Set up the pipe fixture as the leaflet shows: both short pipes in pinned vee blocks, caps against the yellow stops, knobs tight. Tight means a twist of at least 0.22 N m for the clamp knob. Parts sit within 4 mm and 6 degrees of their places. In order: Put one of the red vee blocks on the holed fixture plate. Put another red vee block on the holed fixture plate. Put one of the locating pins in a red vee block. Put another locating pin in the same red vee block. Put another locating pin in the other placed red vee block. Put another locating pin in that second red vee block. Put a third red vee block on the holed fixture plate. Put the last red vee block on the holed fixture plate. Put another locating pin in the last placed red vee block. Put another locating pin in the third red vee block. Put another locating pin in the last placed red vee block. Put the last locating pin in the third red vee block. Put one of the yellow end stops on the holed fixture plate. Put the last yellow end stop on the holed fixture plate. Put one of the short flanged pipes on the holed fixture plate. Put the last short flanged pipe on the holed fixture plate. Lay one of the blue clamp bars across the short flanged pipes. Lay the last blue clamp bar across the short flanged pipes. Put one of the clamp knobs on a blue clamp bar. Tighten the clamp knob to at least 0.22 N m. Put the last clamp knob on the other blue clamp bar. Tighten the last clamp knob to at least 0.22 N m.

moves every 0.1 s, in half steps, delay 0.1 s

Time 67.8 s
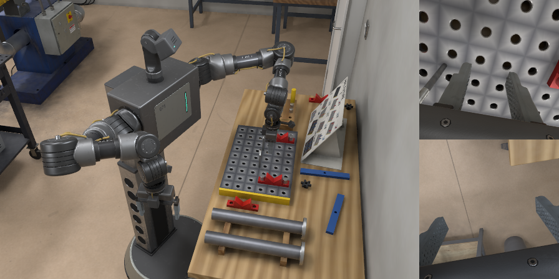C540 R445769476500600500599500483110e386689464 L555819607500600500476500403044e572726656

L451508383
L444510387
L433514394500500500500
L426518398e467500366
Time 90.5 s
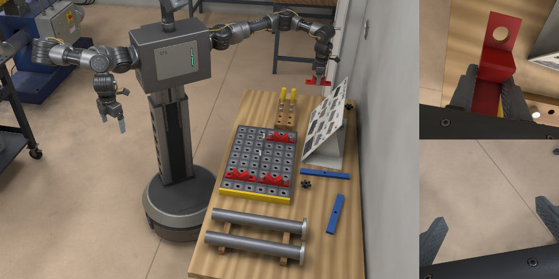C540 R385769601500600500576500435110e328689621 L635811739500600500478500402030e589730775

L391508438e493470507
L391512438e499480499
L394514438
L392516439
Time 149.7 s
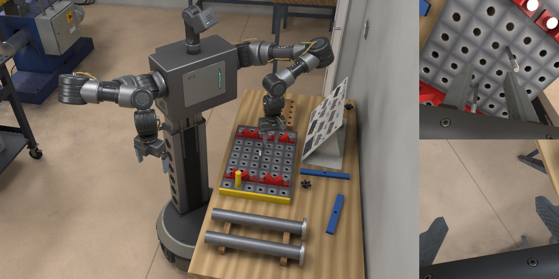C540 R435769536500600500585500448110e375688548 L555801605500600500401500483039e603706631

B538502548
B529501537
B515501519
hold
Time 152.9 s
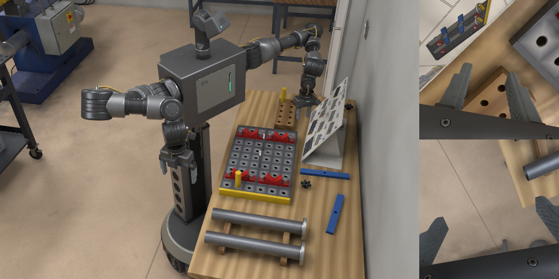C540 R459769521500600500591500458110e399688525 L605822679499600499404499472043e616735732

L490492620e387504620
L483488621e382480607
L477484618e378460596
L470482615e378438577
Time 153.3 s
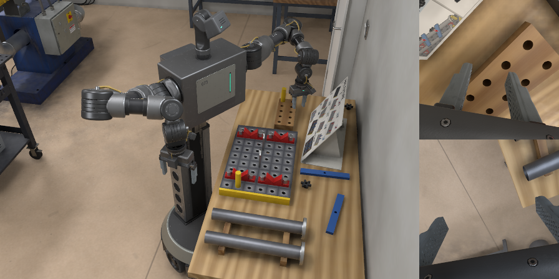C540 R459769521500600500591500458110e399688525 L603821702499600499404499472043e595738756

L464480612e376416566
L460476610e378406549
L457474609e369424542
L457476604
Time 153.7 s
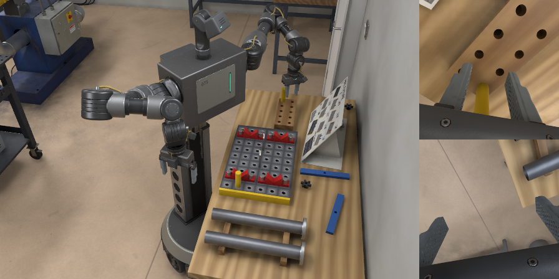C540 R459769521500600500591500458110e399688525 L595816726499600500404499472043e565720771

L460482586
L470488567
L485494537
hold
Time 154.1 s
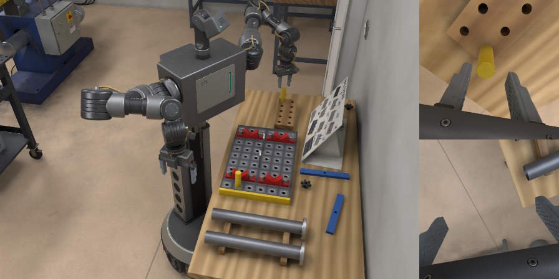C540 R459769521500600500591500458110e399688525 L589813740499600500404499472043e548716774

hold
L500500500
hold
L500510500
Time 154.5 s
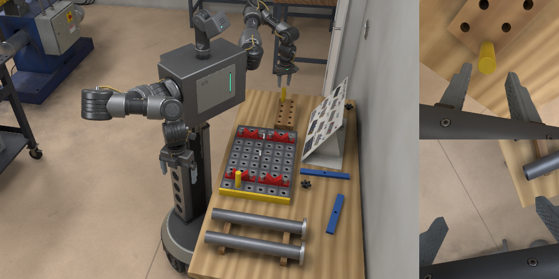C540 R459769521500600500591500458110e399688525 L589813740499600500404499472043e548716774

L505530497
L507548496
L506556499e515544505
L504550500501500497500e506546503
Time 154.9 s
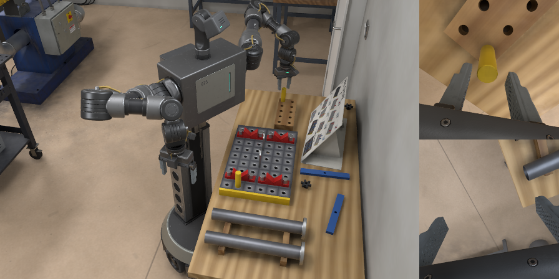C540 R459769521500600500591500458110e399688525 L590821739499600500404499472043e551722775

L500540500e504534502
L497524499e503520501
L497510499
hold
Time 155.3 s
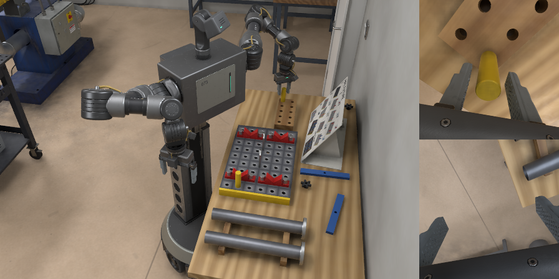C540 R459769521500600500591500458110e399688525 L590826740500600500404500472043e551727775

hold
L500500500500500500460
L500500500500500500460
L500500500500500500460
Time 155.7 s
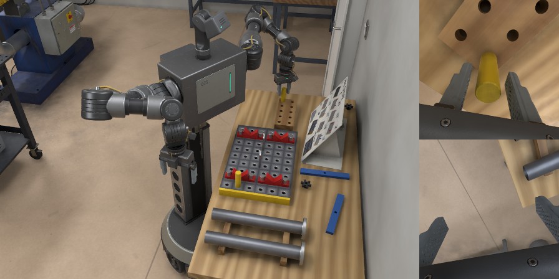C540 R459769521500600500591500458110e399688525 L590827739500600500404500472042e551727775

L500500500500500500464
L500500500
hold
L500490500
L500474500
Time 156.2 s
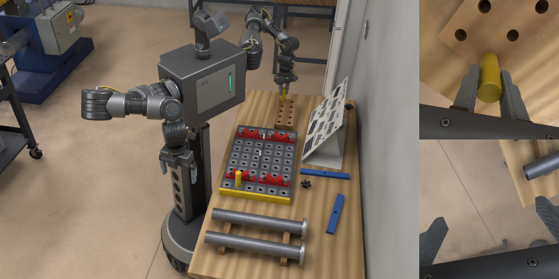C540 R459769521500600500591500458110e399688525 L590827739500600500404500472025e551726775

L500458500
L500454500
L497462499
L498478501
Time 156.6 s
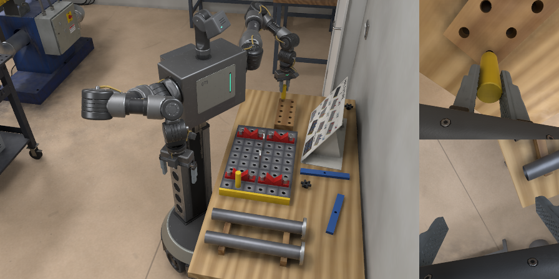C540 R459769521500600500591500458110e399688525 L590821739500600500404500472025e550722775

L500490500
hold
hold
L518496475
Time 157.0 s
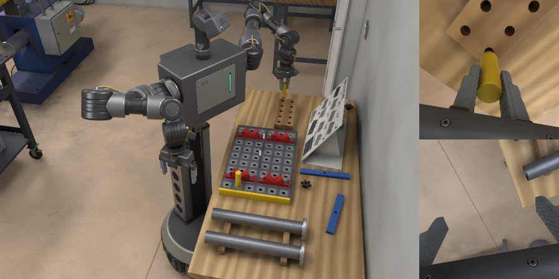C540 R459769521500600500591500458110e399688525 L590818740500600500404500472025e550720774

L535492449e566508489
L558490422e606512475
L568492406e625500463
L565498394e640496445
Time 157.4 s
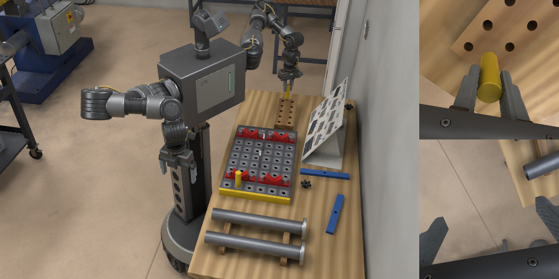C540 R459769521500600500591500458110e399688525 L597817729500600500404500472025e567721770

L552502388
L536506381
L524508376e622548423
L513514376e614556418
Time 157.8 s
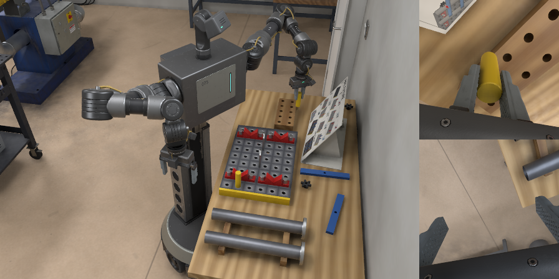C540 R459769521500600500591500458110e399688525 L607818708500600500404500472025e592725757

L507516375
L497514374498500501500
L491510375
L482502376
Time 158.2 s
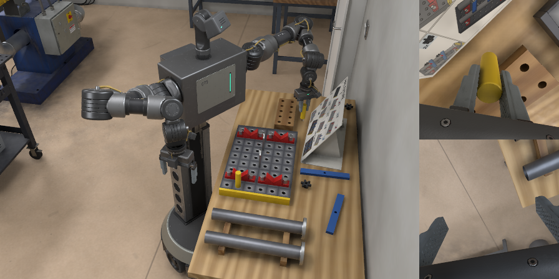C540 R459769521500600500591500458110e399688525 L608821684500600500404500472025e613735738

L477494374e581530362
L472484377e570504352
L473474379e560478346
Re500500500 L467468382e546460345
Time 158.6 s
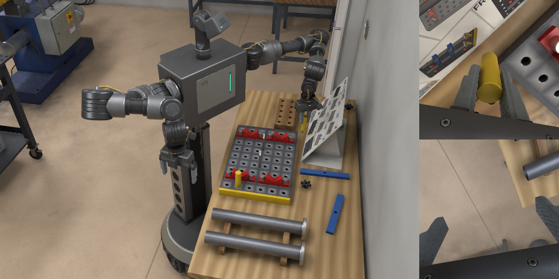C540 R459769521500600500591500458110e399688525 L604820660500600500404500472025e627737710

Re500502500 L465462386e530442347
L461456386e515424349
L459452392e499410352
L456452394e485408360
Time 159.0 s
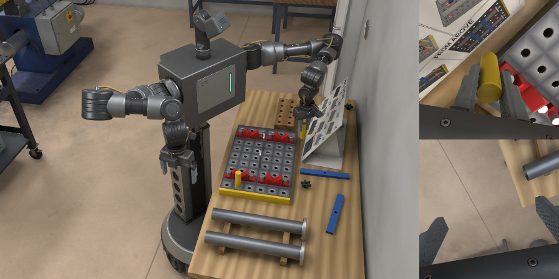C540 R459769521500600500591500458110e399688525 L597813638500600500404500472025e631724681

L455452392e473422367
L451458394e463444375
L448460392e460458382
L445466391e455468385
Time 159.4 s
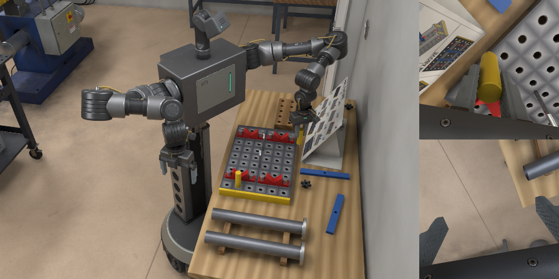C540 R459769521500600500591500458110e399688525 L589805617500600500404500472025e625712656

L440474391e450476388
L437480393
L432488396500500500500
L427496397
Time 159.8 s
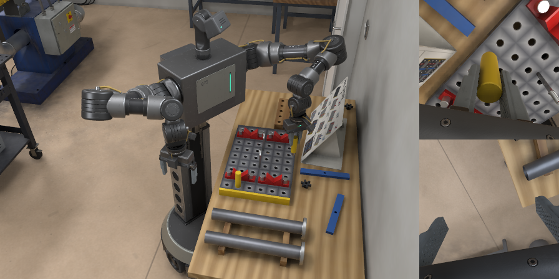C540 R459769521500600500591500458110e399688525 L577800597500600500404500472025e615708635

L425506400
L424516403
L427530408e424524410
L435552418e426538418
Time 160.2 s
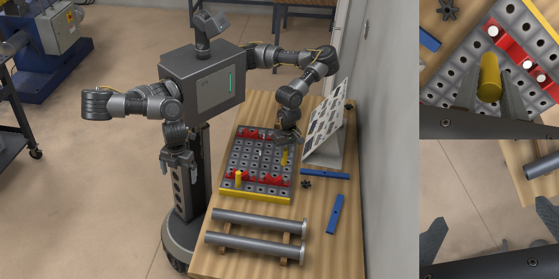C540 R459769521500600500591500458110e399688525 L563802577500600501404500472025e601712616

L446568432e437550433
L465572456e459556454
L482564478e480550474
L497540495e494532490
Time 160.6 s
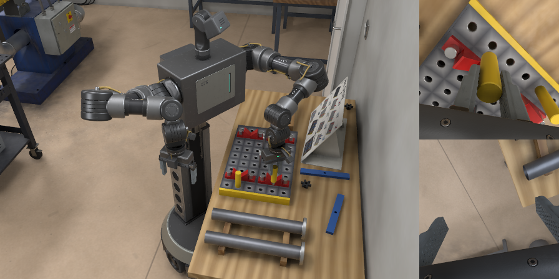C540 R459769521500600500591500458110e399688525 L553815565500600501404500472025e591721605

Le502512499
L504500502
hold
hold
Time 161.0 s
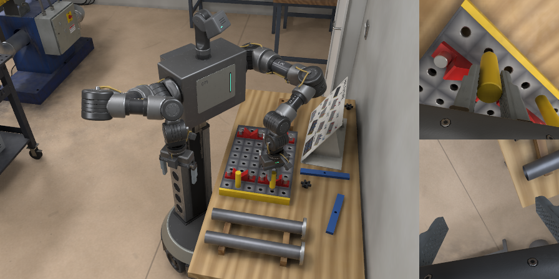C540 R459769521500600500591500458110e399688525 L553819565500600500404500472025e591723605

L502506499
L503516498
L503524501
L501526502
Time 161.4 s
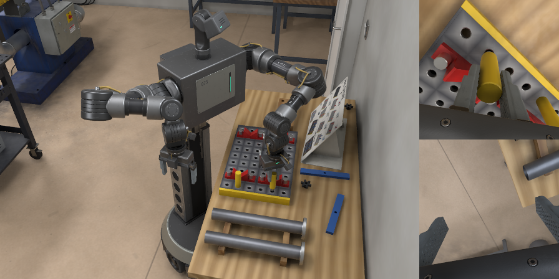C540 R459769521500600500591500458110e399688525 L554821565500600500404500472025e591725605

L500526500
L500522500
L500512500
hold
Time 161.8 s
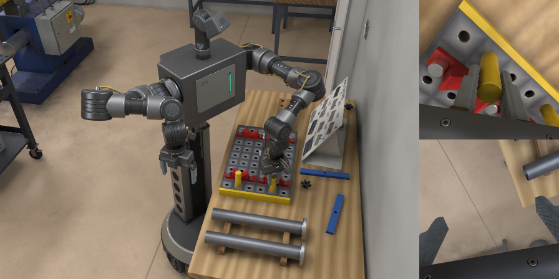C540 R459769521500600500591500458110e399688525 L554826565500600500404500472025e591729604

hold
R521514492500510500500 L500502500500500500515
R545528482500522500500 L500498500
R565544473500534500500 L500474500
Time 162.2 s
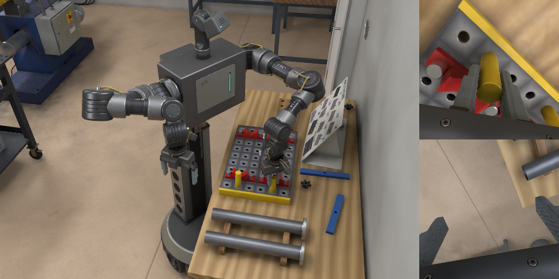C540 R461771520500600500589500455110e400688525 L554826565500600500404500472027e591729604

R575550470500538500500 L505444504500498500500
R577554469500540500500 L524428525500490500500
R578554470499540498500 L544428551500482500500e554444552
R578554470499540498500e583540467 L564444573501474502500e571454569
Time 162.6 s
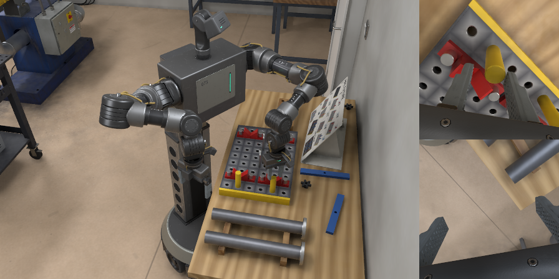C540 R476782514499600501573501432110e419691517 L557815569500600500406500466040e596720609

R580554471497540499470 L576456585500472500500
R579556469497540499500 L581468589500470500500
R578556468499540498500 L582472591500470500500e570476595
R578556468499540498500 L580474592503470501500e562460601
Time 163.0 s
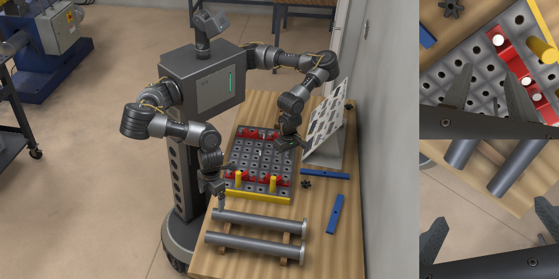C540 R492792508499600500553501415093e436699512 L572807585500600499414500449040e611714626

R577554469499540498500 L580474592503470501500e555460605
R577552469499540498500 L580474592503470501500e552470611
R577552469499540498500 L582476591500470500500e550484619
R579554469497540499500 L582476591500470500500e543488623
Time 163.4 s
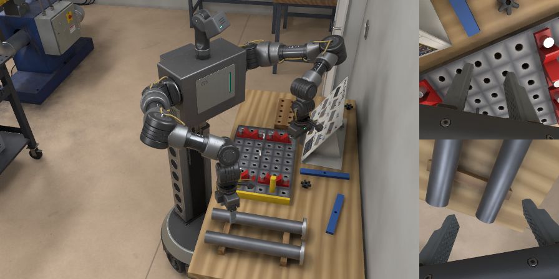C540 R506803502500600501528501404080e452707511 L588802603500600500426500433040e621708648

R579554469498540501500 L582474591500470500500
R579552469498542501500 L579470590502470499500
R578552468499542498500 L579468590502472499500
R577552469499540498500 L579468590502472499500e506490620
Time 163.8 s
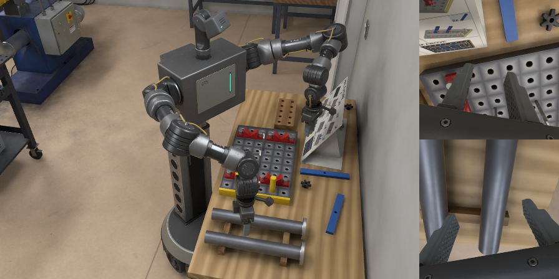C540 R520812497499600501505501400080e465714512 L601797618500600499439500421040e626707667

R572550469499538498500 L574472586503472501500e498484615
R562542475497532499500 L562478573500476500500e493490595
R551536479497526499500 L547484556500482500500
R530520487 L527492533502490499500
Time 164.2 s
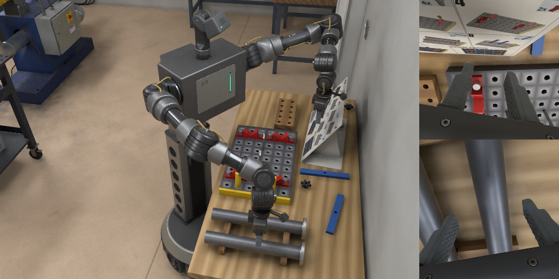C540 R534822492499600501480501402080e484728519 L616792635500600499454499411040e626706693

R510508494499506498500
L500498500
hold
hold
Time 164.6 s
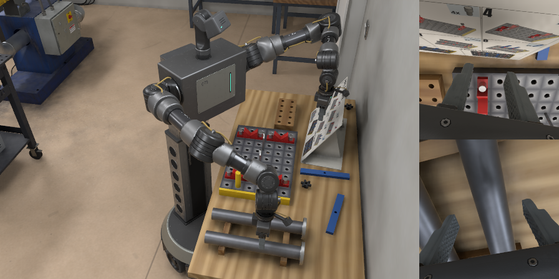C540 R535823491500600501477500403080e485730520 L617792636500600500456500410040e626706694

hold
R503500501
R503500501 L503500501
hold
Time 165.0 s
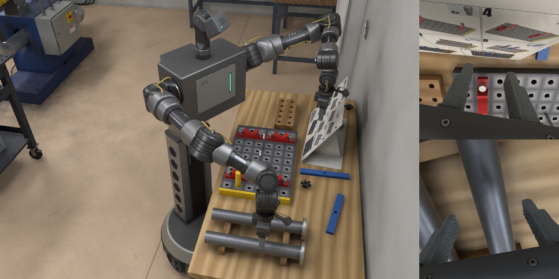C540 R536823491500600500477500403080e485730520 L617792636500600500456500410040e626706694

hold
hold
hold
R500524500
R499550498
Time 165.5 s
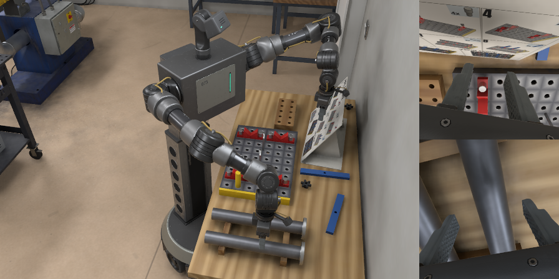C540 R536824491500600500477500403080e486730520 L617792636500600500456500410040e626706694

R499570498500502500500 L500500500
R501566497
R502554499
R500538500498500501500e511540510
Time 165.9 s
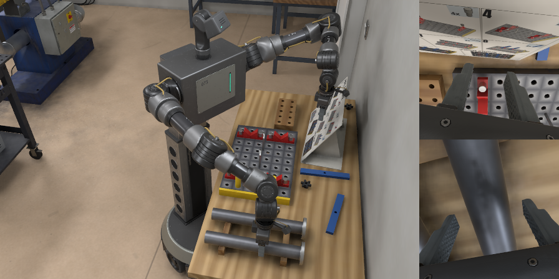C540 R536836491500600501476501403080e488740522 L617792636500600500456500410040e626706694

R500520500
hold
hold
R499500498500500500460
R500500500500500500460
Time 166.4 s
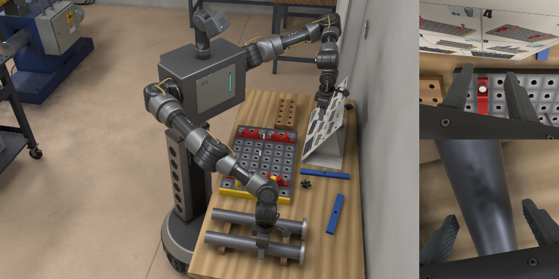C540 R536839491500600500476500403080e489743523 L617792636500600500456500410040e626706694

R500500500500500500460
R500500500500500500460
R500500500500500500460
R498500501500500500460
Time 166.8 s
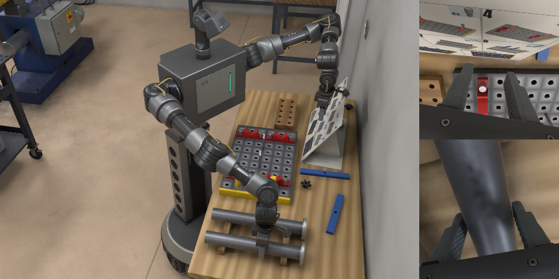C540 R536839490499600500476500403051e489743523 L617792636500600500456500410040e626706694

R498496501500500500490
R500482500500500500490
R500464500500500500490
R502446499
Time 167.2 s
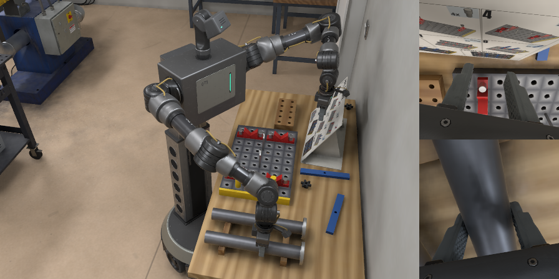C540 R536838490499600500476500403050e489742522 L617792636500600500456500410040e626706694

R501444502
R499456503
hold
hold
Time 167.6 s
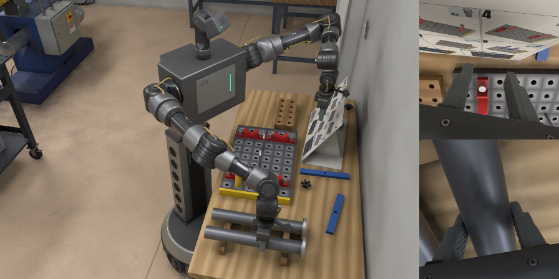C540 R536830490499600500476500403050e487736521 L617792636500600500456500410040e626706694

hold
hold
hold
hold
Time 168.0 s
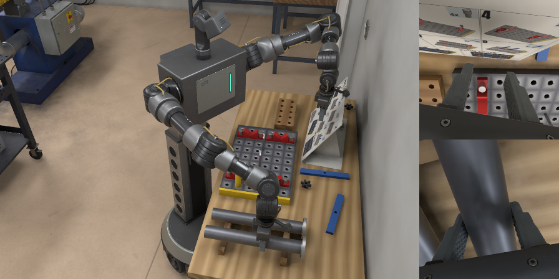C540 R536830490499600500476500403050e487736521 L617792636500600500456500410040e626706694

R497492502
hold
hold
hold
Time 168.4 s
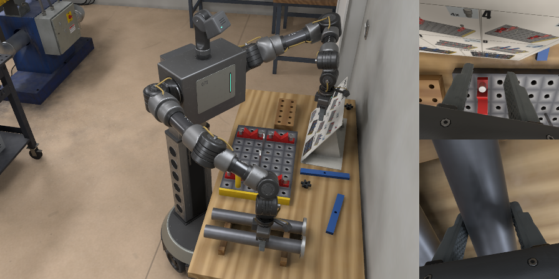C540 R535830490499600500476500403050e487736521 L617792636500600500456500410040e626706694

hold
R495468515499514498500 L480498514
R489446525499528498500 L462498522
R485426534499540498500 L454498527
R482426541502540499500 L457498525
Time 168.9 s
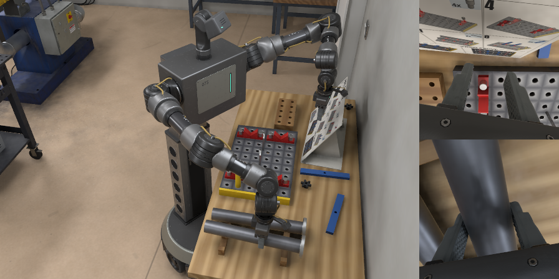C540 R534825493500600499464499407050e481731517 L613792638500600500456500410040e626706696

R485426541502540499500 L472500516
R488428539502540499500e472444491
R488428539501540502500e478432499
R487426540501540502500e477434500
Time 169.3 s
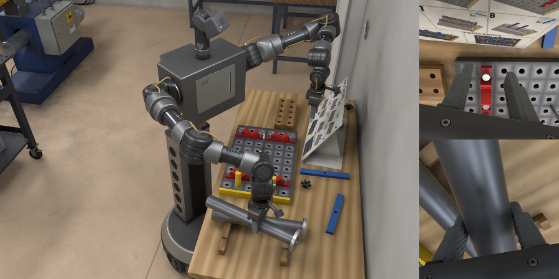C540 R532813499500600500442500418050e476725515 L609792641500600500456500410040e626707697

R485426541500540500500e479434503
R483426542500542500500e477436504 L498498504
R484426540500542500500e480432509
R486426539502540499500e481434511
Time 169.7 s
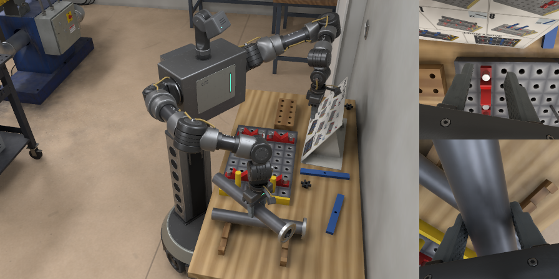C540 R529799507500600499419500441050e470710515 L609792641500600500456500410040e626706697

R487426538502538499500e482430517
R486428536500538500500e482436517
R489436532500534500500e488444519
R489448528500528500500e490452518
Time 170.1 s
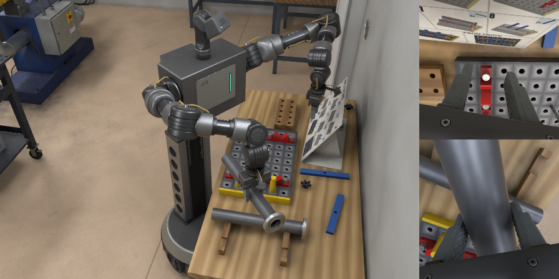C540 R526786514500600500406500465050e467698518 L609792641500600500456500410040e626707697

R494466517500516500500e494468513
Re500484507
hold
hold
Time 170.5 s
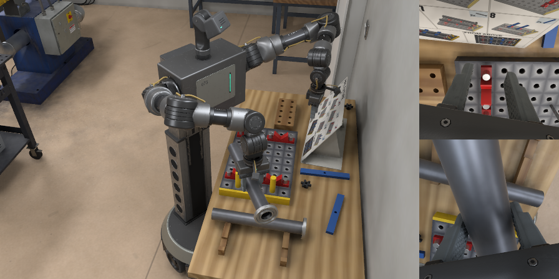C540 R525781517500600500403500475050e466694520 L609792641500600500456500410040e626707697

R498494501
hold
hold
L495498503
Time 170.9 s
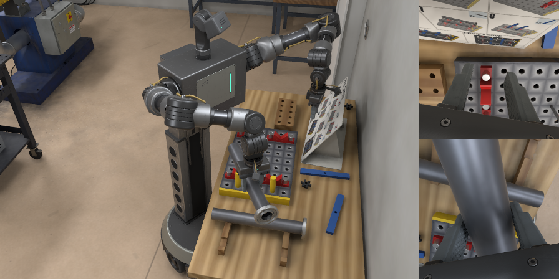C540 R525782517500600500403500475050e466694520 L609792641500600500456500410040e626707697

hold
hold
hold
R499494503500500500500 B498500502
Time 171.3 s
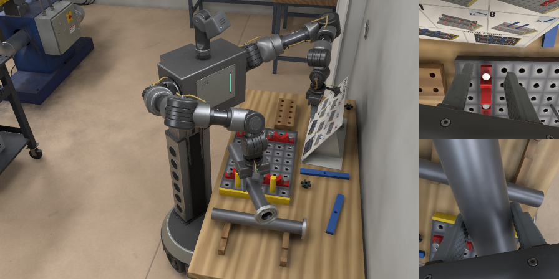C540 R525782517500600500403500475050e466694520 L608792641500600500456500410040e626707697

B493500511
B484500526
R499490505 L497498506 B475499544
L495498512 B467498562
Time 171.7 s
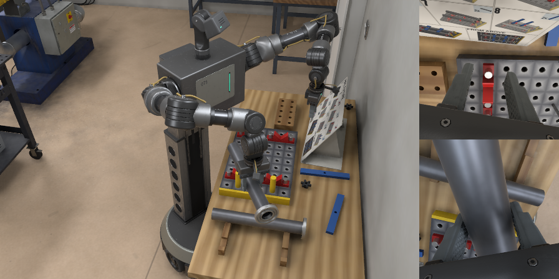C540 R526782520500600501404500472050e468694524 L606792647500600501458501409040e620706707

R500486513 L497498515497498499500 B460497575
R502488513 B455496582
R501492506 B452495587
B450494588
